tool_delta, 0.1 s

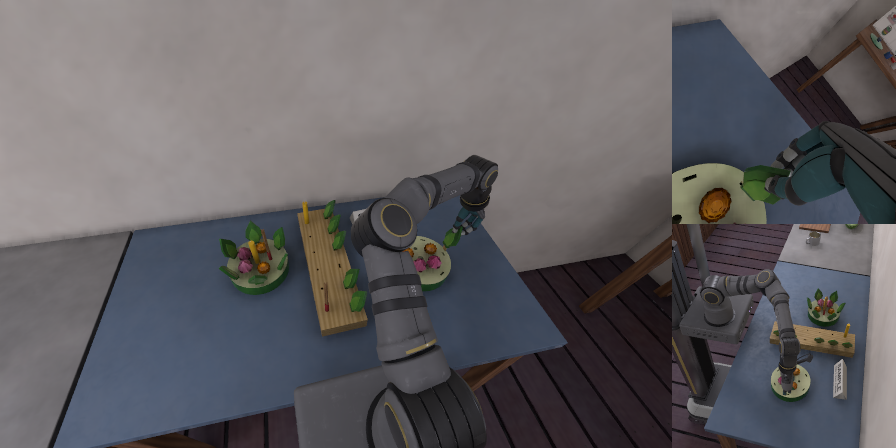R 342 605 535, -35 93 -9, 91 36 22, 4, tips 13 31 104, 18 47 105, 4 47 105. Base. Camera 744, 0 74 68, 100 0 0

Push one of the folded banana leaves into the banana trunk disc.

R499507509499500500496t500508497i500495498m500497498 B500500500
